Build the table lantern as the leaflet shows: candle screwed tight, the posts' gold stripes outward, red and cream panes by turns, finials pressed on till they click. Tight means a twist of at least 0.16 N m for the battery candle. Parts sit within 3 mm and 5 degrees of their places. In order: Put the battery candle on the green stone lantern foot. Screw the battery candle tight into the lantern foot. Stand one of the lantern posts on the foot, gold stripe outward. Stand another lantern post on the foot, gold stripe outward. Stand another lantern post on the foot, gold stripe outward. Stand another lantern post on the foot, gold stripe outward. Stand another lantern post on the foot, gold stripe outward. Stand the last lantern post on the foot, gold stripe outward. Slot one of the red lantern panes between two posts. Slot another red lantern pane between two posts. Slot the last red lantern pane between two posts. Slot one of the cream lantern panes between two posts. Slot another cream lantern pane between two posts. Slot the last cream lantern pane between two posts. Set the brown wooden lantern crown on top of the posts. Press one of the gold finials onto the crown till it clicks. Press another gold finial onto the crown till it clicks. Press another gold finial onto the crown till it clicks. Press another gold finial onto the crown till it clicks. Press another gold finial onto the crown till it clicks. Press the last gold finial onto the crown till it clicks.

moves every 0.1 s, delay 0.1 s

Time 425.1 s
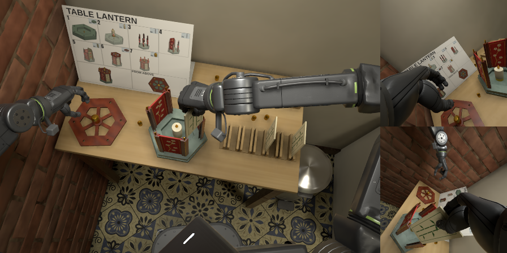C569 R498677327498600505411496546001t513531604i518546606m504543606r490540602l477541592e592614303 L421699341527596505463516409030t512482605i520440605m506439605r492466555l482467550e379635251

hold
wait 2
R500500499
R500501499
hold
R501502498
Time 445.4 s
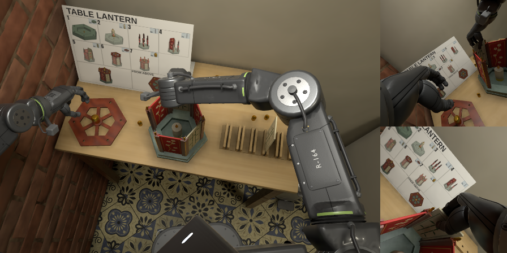C569 R487714360504600499505501600002t512529604i518544605m504544605r489540602l477540592e549636313 L421699341527596505463516409030t512482605i520440605m506439605r492466555l482467550e379634251

R501519498e498521497
R501512499i500499500e499518498
R501506499t500501500e501513498
Rt500499500i500501500r500501500
Rt500498500m500502500r500502500l500502500
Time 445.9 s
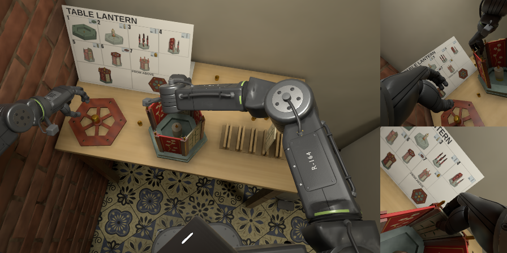C569 R487720360504600499505501600003t512528605i518544606m504544605r489540602l477540592e549642312 L421699341527596505463516409030t512482605i520440605m506439605r492466555l482467550e379634251

Rt500498500i500502500m500503500r500503500l500503500
Rt500497500i500503500m500504500r500503500l500504500
Rt500494500i500509500m500509500r500506500l500511501
Rt500493500i500512500m500511500r500516501l500514500
Rt500496500r500514500l500513500
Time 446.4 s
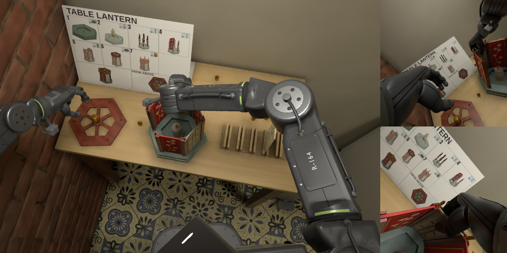C569 R487720360504600499505500600017t512522605i518552605m504553605r489549603l477551592e549642312 L421699341527596505463516409030t512482605i520440605m506439605r492466555l482467550e379634252

Rl501505499
Rl500505500
Rl500503500
hold
hold
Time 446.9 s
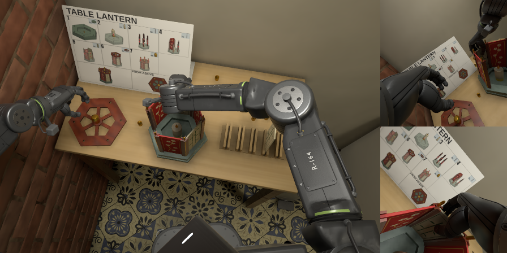C569 R487720360504600499505500600024t512521605i518558605m504557605r489558602l477560592e549642312 L421699341527596505463516409030t512482605i520440605m506439605r492466555l482467550e379634252

R501494499
R501487499
R502476499
R504467498500499500500
R510462495500494500500
R519463491500487500500e533472504
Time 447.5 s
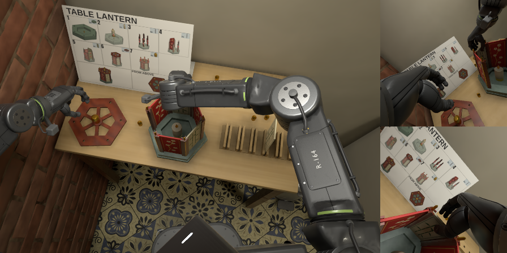C569 R488712360504600500504500600024t512521605i518558605m504557605r489558602l477560592e552637313 L421699341527596505463516409030t512482605i520440605m506439605r492466555l482467550e379634252

R534468486500477501500e555470502
R548475480500468501500e572471495
R561483475500461501500e585476487
R568489471499458501500e589480478
R571495469499459501500e587483470
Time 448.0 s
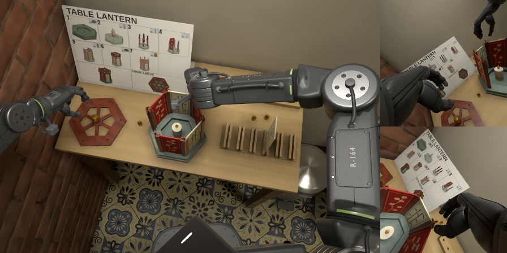C569 R502703354503600502470499595024t512521605i518558605m504557605r489558602l477560592e572628312 L421699341527596505463516409030t512482605i520440605m506439605r492466555l482467550e379634251

R572498469499461501500e580484464
R572501469499463501500e575490458
R573503469498464501500e567495455
R572506470498464501500e560501453
R571507472499465501500e554511451
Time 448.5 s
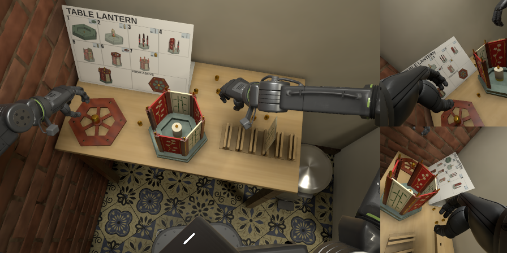C569 R532703341502600501424501565024t512521605i518558605m504557605r489558602l477560592e608623294 L421699341527596505463516409030t512482605i520440605m506439605r492466555l482467550e379634251

R570510473499464502500e551525448
R569511473499463502500
R563514475499464502500
R554515477499468502500
R540516483499476502500
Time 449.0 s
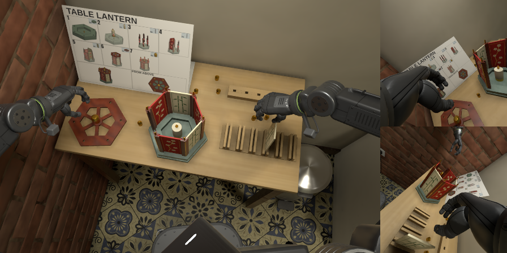C569 R557707331501600501403501524024t512521605i518558605m504557605r489558602l477560592e623632276 L421699341527596505463516409030t512482605i520440605m506439605r492466555l482467550e379634252

R526515489499484501500
R515511493500491501500
hold
R503502498
hold
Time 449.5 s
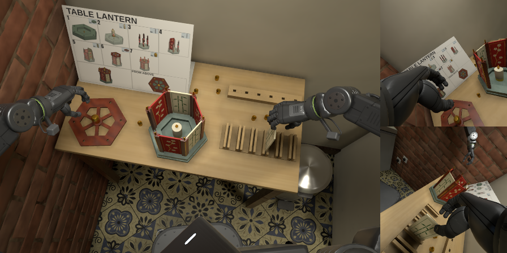C569 R564711329499600501401499510024t512521605i518558605m504557605r489558602l477560592e625635274 L421699341527596505463516409030t512482605i520440605m506439605r492466555l482467550e379634252

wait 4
R499500499
hold
hold
hold
R499504499
R498510499499500499500
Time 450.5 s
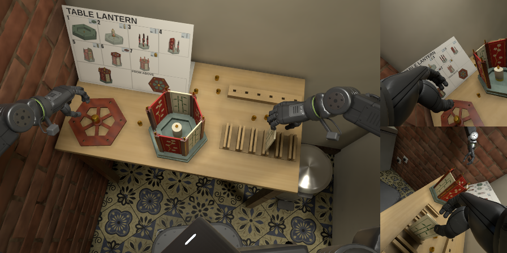C569 R564712329499600501401499510024t512521605i518558605m504557605r489558602l477560592e624635274 L421699341527596505463516409030t512482605i520440605m506439605r492466555l482467550e379634252

R497520499
R496527499
R497531499
R498530499e491510512
R500525499
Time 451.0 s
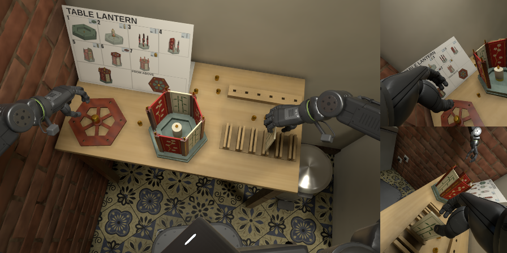C569 R562720329500600499401500510024t512521605i518558605m504557605r489558602l477560592e622638278 L421699341527596505463516409030t512482605i520440605m506439605r492466555l482467550e379634252

R500518498
hold
R500505499
hold
R500500499t500504500i500497500m499497500r500497500l500497500
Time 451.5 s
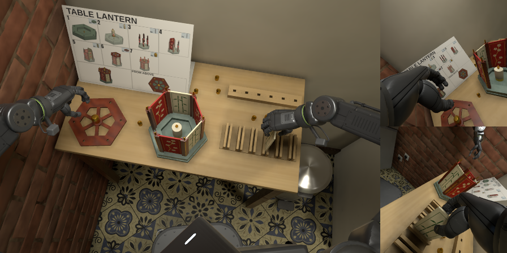C569 R562726329500600500401500510024t512521605i518558605m504557605r489558602l477560592e621640279 L421699341527596505463516409030t512482605i520440605m506439605r492466555l482467550e379634252

Rt500506500i500495500m499495500r500495500l500495500
Ri500495500r500495500l500495500
Rt500505500i500494500m500495500r500495500l500494500
Rt500505500i500494500m500495500r500495500l500494500
Ri500494500m500495500r500495500l500494500
